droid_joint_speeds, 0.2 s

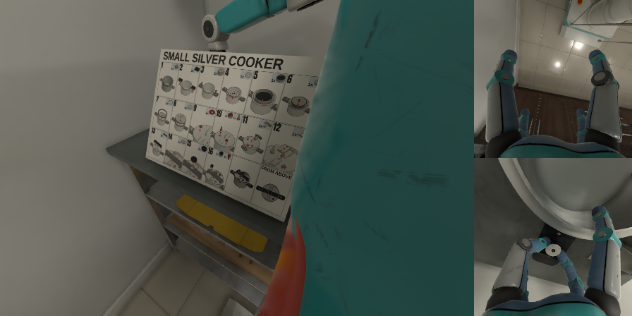R joints 59 70 -73 52 98 -73 -77, 496 -597 94, 0 -1 -100, 35 94 -1, 18, tips 0 -15 123, 76 0 122, 0 16 123, -76 0 122. L joints 63 82 -69 140 -95 80 -48, 300 297 168, 0 0 -100, -50 -87 0, 126, tips 0 73 123, 73 0 123, 0 -73 123, -73 0 123. Torso joints 509. Base. Head -60 38. Camera 119 -75 295, 39 -68 -62, -87 -50 0

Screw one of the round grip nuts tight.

[0.00, -0.01, 0.00, -0.02, 0.00, 0.00, -0.01, 0.84, 0.000, -0.035, 0.011, 0.000, 0.000, 0.000, 0.000, 0.042, 0.014, 0.000, 0.000, 0.000, 0.00, -0.01, 0.00, 0.00, 0.00, 0.00, 0.00, 0.00, 0.000, 0.000, 0.000, 0.000, 0.000, 0.000, 0.000, 0.000, 0.000, 0.000, 0.000, 0.000, 0.000, 0.000, 0.000, 0.00, 0.00, 0.00]
